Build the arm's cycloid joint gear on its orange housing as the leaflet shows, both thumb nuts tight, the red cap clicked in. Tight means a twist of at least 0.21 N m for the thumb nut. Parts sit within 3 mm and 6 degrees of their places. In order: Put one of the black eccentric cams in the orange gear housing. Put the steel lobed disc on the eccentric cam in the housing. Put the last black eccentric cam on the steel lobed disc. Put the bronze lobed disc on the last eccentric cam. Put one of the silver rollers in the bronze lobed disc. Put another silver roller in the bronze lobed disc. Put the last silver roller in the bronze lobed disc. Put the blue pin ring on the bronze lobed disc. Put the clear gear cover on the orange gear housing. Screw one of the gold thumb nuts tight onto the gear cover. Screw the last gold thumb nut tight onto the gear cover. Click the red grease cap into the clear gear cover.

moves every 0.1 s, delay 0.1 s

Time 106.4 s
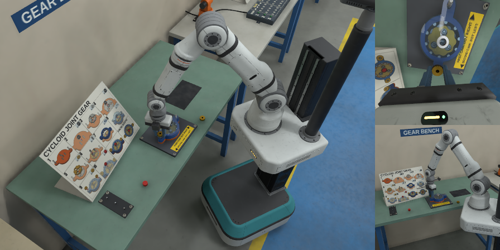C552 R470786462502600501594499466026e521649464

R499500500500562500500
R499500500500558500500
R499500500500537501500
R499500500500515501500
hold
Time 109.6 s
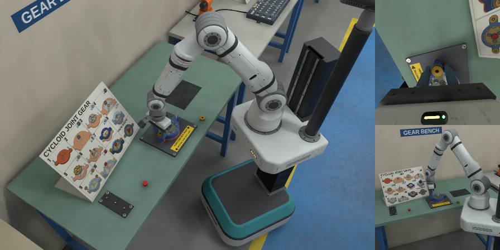C552 R471787461499600500409499542035e521649464

R500499500500439500500
R500499500500439500500
R500500500500442500465
R500500500500463500500
R500500500500486500500
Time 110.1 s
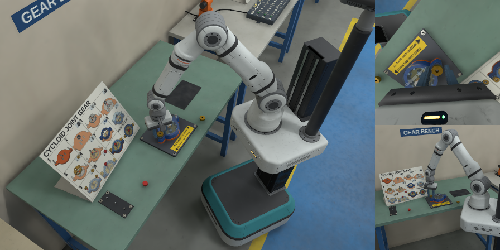C552 R471786462500600499413499451035e521649464

hold
hold
hold
R500500500500504501500
R499500500500525501500
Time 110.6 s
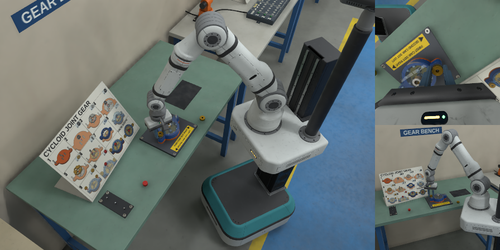C552 R471786462500600499415499447027e521649464

R499500499500548500500
R499500499500559500500
R499500500500562501500
R499500499500562500500
R499500499500562500500
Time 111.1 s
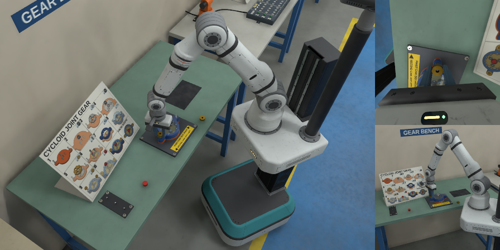C552 R471787461499600500410499544027e521649464

R499500499500562501500
R499500500500562501500
R499500500500562500500
R499500500500563500500
R499500500500563501500
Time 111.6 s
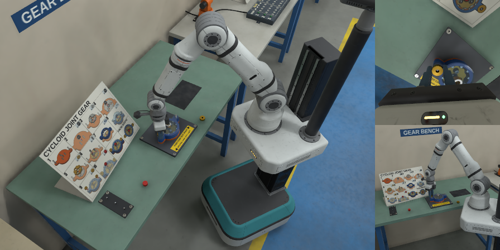C552 R471787460500600501500499600027e521649464

R499499500500562501500
R499499500500562500500
R499500500500562500500
R499499501500562500500
R499499501500562500500
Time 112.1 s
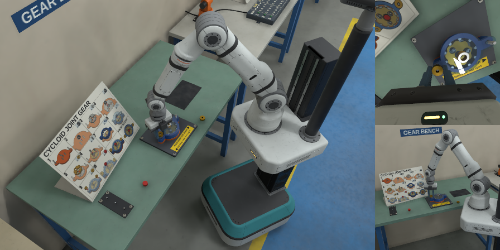C552 R470787461501600501585499553027e521649464

R499499501500562500500
R499499501501562500500
R499499501501562500500
R500499501500562500500
R500499500500562500500
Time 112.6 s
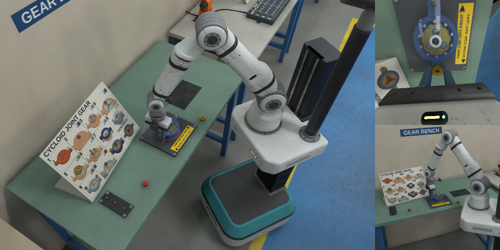C552 R470787462502600500584499446027e521649464

R500499500500558500500
R500499500500537500500
R500499500500514500500
hold
hold
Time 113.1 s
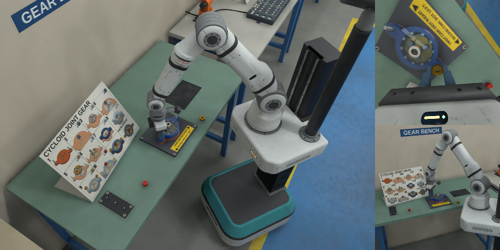C552 R470787462501600499533499406027e521649464

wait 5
R500498500500500500515
R500498500500500500508
hold
R500500500
hold
hold
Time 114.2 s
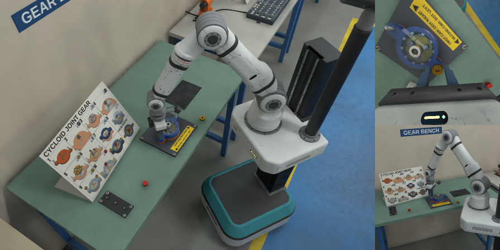C552 R470786462501600499533499406035e521649464

R500500500500487500500
R500500500500463500500
R500500500500445500500
R500500500500439500500
R500500500500438500500
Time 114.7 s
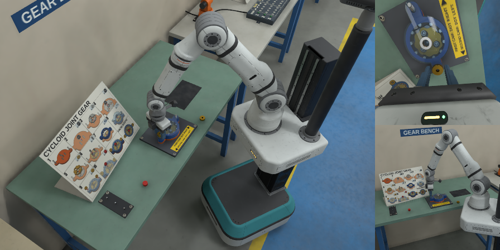C552 R470786462502600500579499438035e521649464

R500500500500438500500
R500500500500438500500
R500499500500438500500
R501499500500439500500
R501499500500439500500
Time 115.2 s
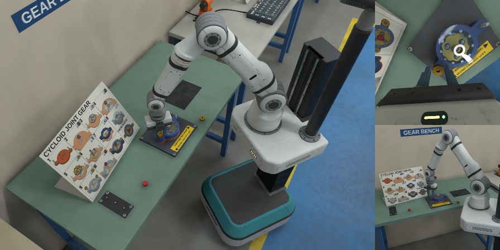C552 R469786461500600502590499544035e521649464

R501500501500438500500
R500500501500438500500
R500500500500438499500
R500500500500438499500
R500500500500438500500
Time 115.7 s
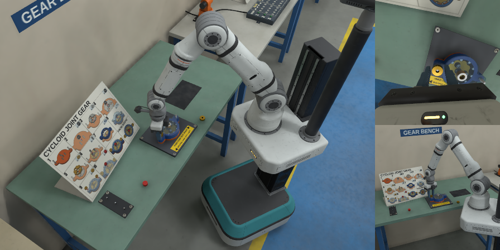C552 R470786460499600501499499600035e521649464

R500500500500439500500
R500499500500438500500
R500500500500438500500
R500500500500438500500
R500500500500438500500
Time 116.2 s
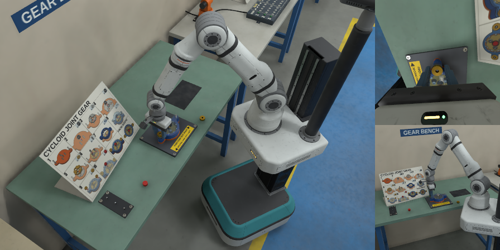C552 R471786461499600500410499543035e521649464

R500499500500438500500
R500500500500439500500
R501500500500452500465
R500500500500476500500
R500499501500493501500
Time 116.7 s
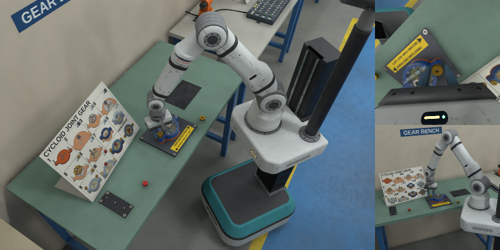C552 R471786461500600499414499448033e521649464

hold
hold
hold
R500499500500514500500
R500500500500538500500
R500499500500555500500
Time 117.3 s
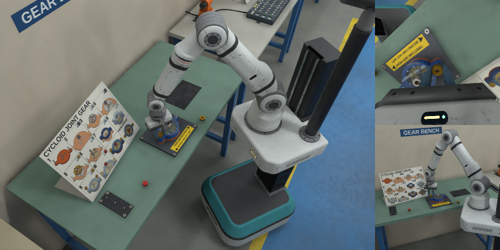C552 R471786462499600499412499452026e521649464

R500499500500561500500
R500499500500562500500
R500499500500562500500
R500499500500562500500
R500499500500562500500
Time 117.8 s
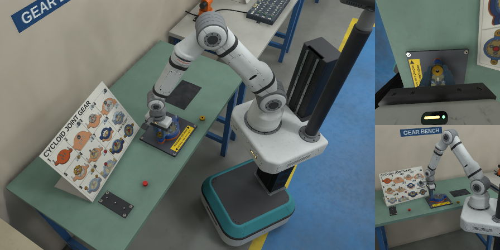C552 R471786461499600500422499563026e521649464

R500499500500562500500
R499499500500562500500
R499499500500562500500
R499499500500561500500
R499499500500561500500
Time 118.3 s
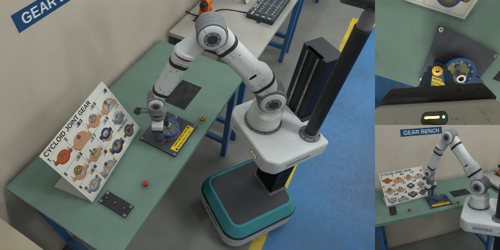C552 R470787460500600501523499597026e521649464

R499499500500562500500
R499499500500562500500
R499499500501562500500
R499499500501562500500
R499499501500562500500
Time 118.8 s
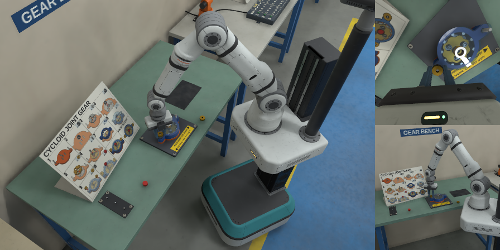C552 R470787461501600501598499521026e521649464

R499499500500562500500
R499499500500562500500
R499499500500562500500
R499499500500562500500
R499499500500548500500
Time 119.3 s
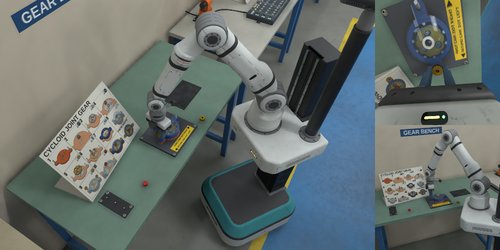C552 R470787462502600500570498428026e521649464

R499499500500524500500
hold
hold
R499499500500500500515
R499499500500500500509
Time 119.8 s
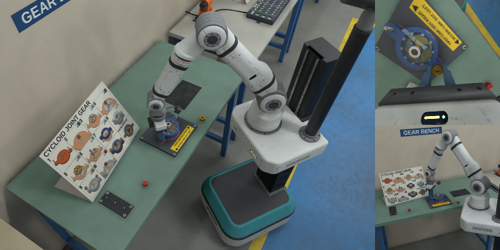C552 R470787462502600499533498405026e521649464

hold
hold
R500500500500495500500
R500500500500475500500
R500500500500452500500
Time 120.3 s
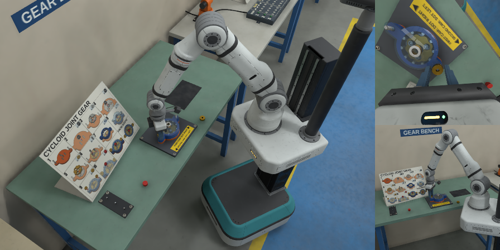C552 R470786462501600499538499408035e521649464

R501500500500441500500
R501500501500439500500
R500500501500438500500
R500500500500438500500
R500500500500438500500
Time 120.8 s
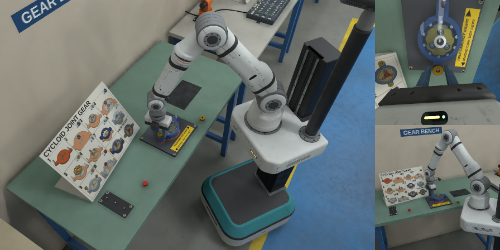C552 R470787462502600501598499478035e521649464

R500499500500438500500
R500499500500439500500
R500499500500439500500
R500500500500438500500
R500500500500438500500
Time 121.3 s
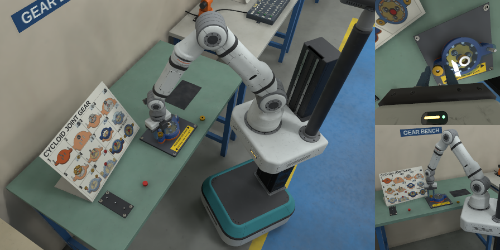C552 R470786461500600502562499578035e521649464

R500500500500438499500
R500500500500438499500
R500500500500439500500
R500500500500439500500
R501500500500438500500
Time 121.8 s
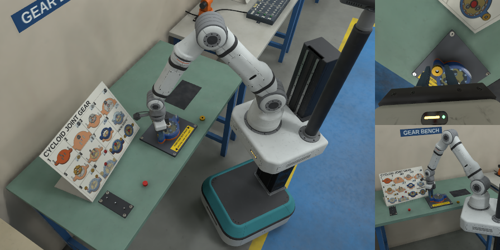C552 R470787461499600501447499585035e521649464

R500500500500438500500
R500500500500438500500
R500500500500438500500
R501500500500439500500
R500499500500439500500
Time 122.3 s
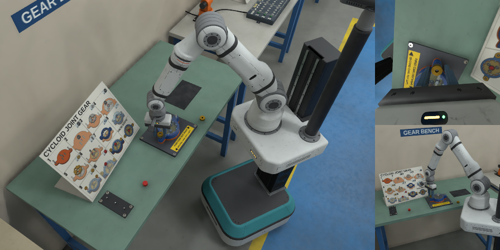C552 R471787461499600499401499488035e521649464

R500499500500438500500
R500499500500438500500
R500500501500438500500
R500500500500442500465
R500500500499463500500
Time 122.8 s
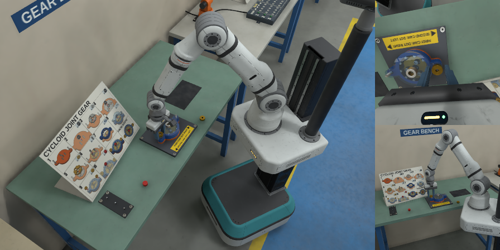C552 R471786462500600499457499410035e521649464

hold
R500500501500498500500
hold
hold
hold
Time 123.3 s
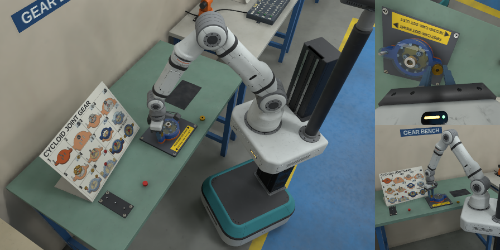C552 R470787462501600499488499401026e521649464

hold
R500500501500524500500
R500500501500548500500
R500500500500558500500
R500500500500559500500
R500500500500559500500
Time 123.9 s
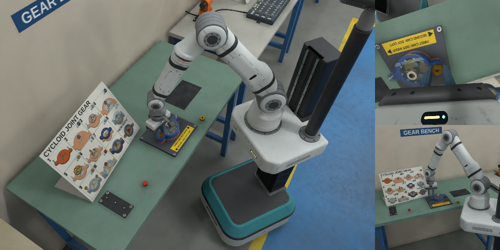C552 R471787462500600498431499428026e521649464

R500500499500559500500
R500500499500559500500
R500500499500559500500
R499500499500558500500
R499500499500558500500
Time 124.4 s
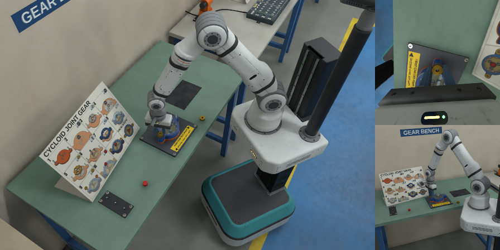C552 R471787461499600500407499536026e521649464

R499500499500559500500
R498500499500559500500
R498500500500559500500
R498500500500559500500
R498500500500559501500
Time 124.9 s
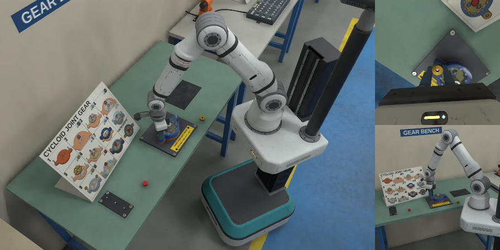C552 R471787460500600501476499597026e521649464

R498500500500559501500
R498500500500559501500
R498500501500558500500
R499500501500558500500
R499500501500559501500
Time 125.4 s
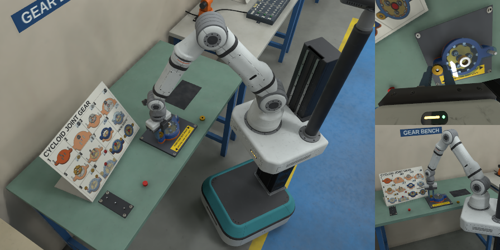C552 R470787460501600501573499568026e521649464

R499500501501559501500
R499500501501559500500
R499500501500559500500
R500500501500559500500
R500499501500559500500
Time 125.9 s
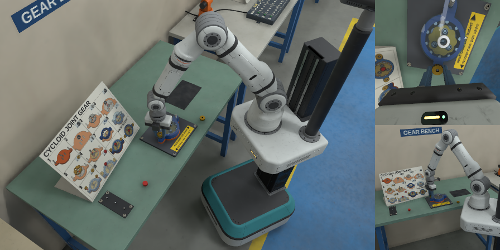C552 R470787461502600500595499469026e521649464

R500499500500556500500
R500499500500536500500
R500500500500514500500
hold
hold
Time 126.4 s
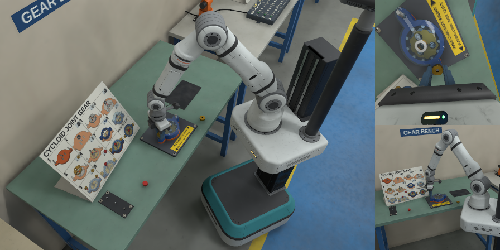C552 R470787462501600499558499418026e521649464

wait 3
R500501500
hold
hold
R500501500500509500500
R500501500500516500500
R500501500500514500500
hold
hold
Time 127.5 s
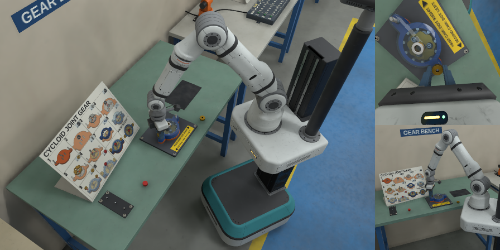C552 R470787462501600499546499411027e521649464

hold
R500500500500510500500
R500500500500517500500
R500500500500513500500
hold
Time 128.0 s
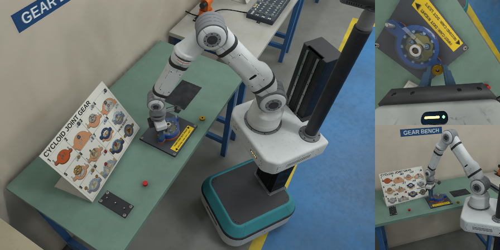C552 R470787462501600499534499406027e521649464

R500500500500502500500
hold
hold
R500500500500500500514
R500500500500500500509
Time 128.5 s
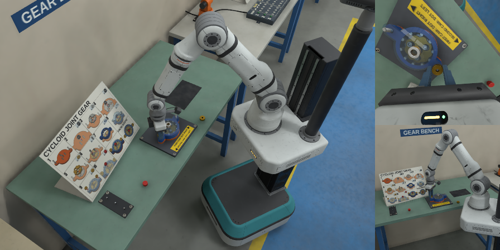C552 R470787462501600499530499405027e521649464

hold
hold
hold
hold
R501498501
R501487501
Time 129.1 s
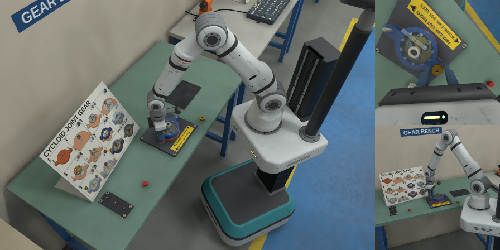C552 R470787462501600499530499405036e521649464

R500474501
R500470500
R501474499
R501485499
hold
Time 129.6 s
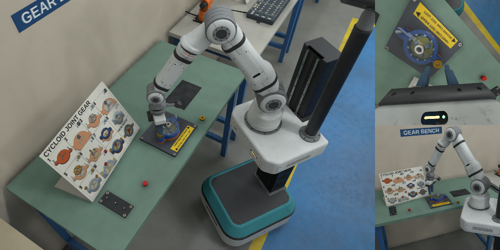C552 R470776462501600499530499405036e528643465

hold
hold
B498500496
B492500484
B484500466
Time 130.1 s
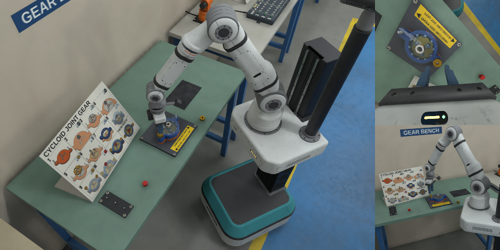C552 R471775462501600499530499404036e530643466

R501499502 B476501446
R501499502 B470500429
R500499502500501500500 B467500413
R500500501 B466500403
B467500397
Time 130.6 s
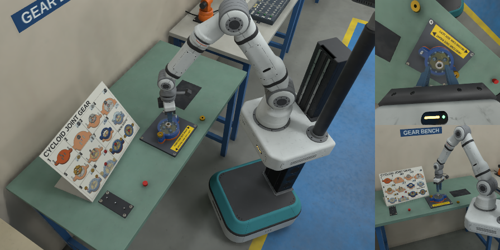C552 R483774481501600499518499402036e541643477

B471500398
B477499405
B484499422
B491500445
R500499498
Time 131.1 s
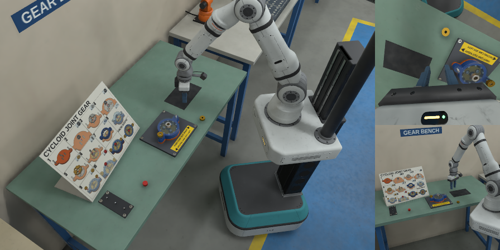C552 R499775511501600499497499400036e556643494

hold
R499501499
R501500498500499500500
hold
R500499500
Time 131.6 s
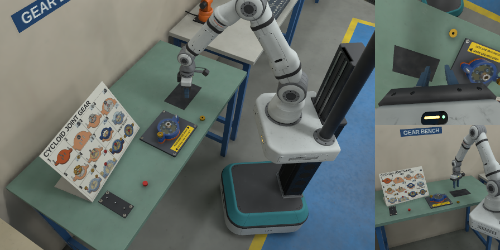C552 R501775516501600499492499400036e557643497

hold
hold
hold
R506501494500480500506 B500500500
R513503488500461500500
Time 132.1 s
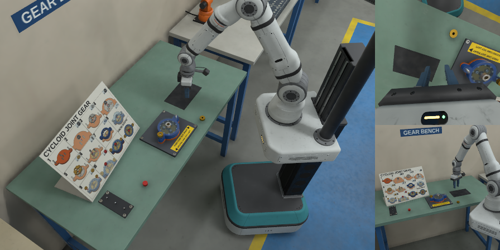C552 R502774516501600499495499400036e557642497

R515504486500452500500
R513504487500452500500
R511504488500452500500
R511504488500452500500
R511504490499452500500
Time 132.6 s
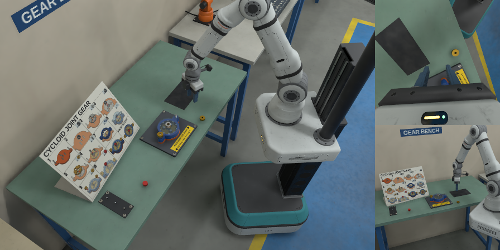C552 R507776510501600500566499425042e559641494

R511504491499452500500
R511505491500451500500
R511506490500451500500
R510507490500452500500
R509507491500452500500
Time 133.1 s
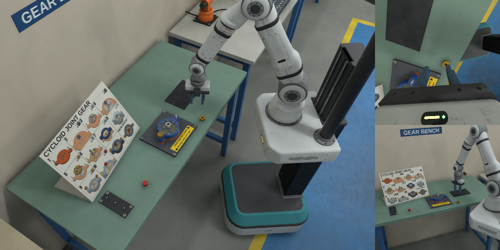C552 R513779504501600501600499504042e560640492

R510508491500452500500
R509510491500452500500
R509513492500452500500
R507515493500452500500
R505517495500457500500
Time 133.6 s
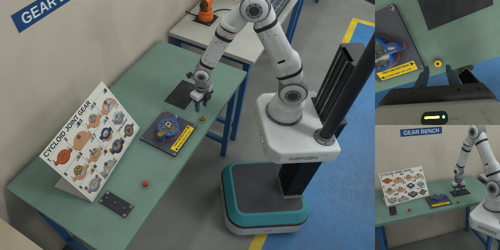C552 R518785498500600501554499584042e557642491

R503517497500465500500
R501512498500480500500
R500504499500493500500
hold
hold
